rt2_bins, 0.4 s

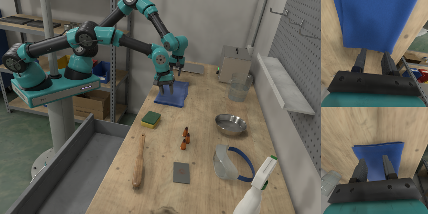R 740 263 970, 25 16 -96, -80 -52 -30, 40. L 593 495 970, 0 0 -100, -83 -55 -1, 40. Camera 1483 -630 1559, -56 65 -51, 71 70 10

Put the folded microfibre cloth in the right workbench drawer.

0 112 118 114 105 164 126 146 112 116 114 128 128 128 146
